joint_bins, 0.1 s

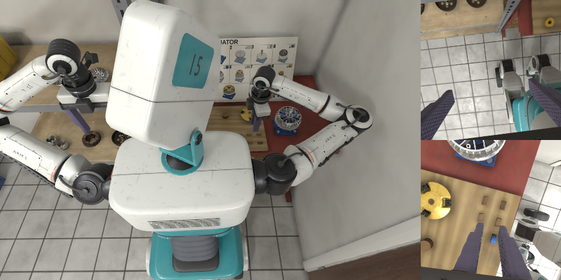R joints 88 62 -78 124 -86 100 -33, 371 -258 120, 1 -2 -100, -100 -9 -1, 26. L joints 134 60 -77 125 -39 114 -101, 231 241 331, 0 0 -100, 0 -100 0, 128. Torso joints 306. Base. Camera -215 -67 912, 55 0 -83, -4 -100 -2

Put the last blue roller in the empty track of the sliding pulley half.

126 121 120 132 123 121 145 51 129 127 128 126 129 129 128 255 126 128 128 128
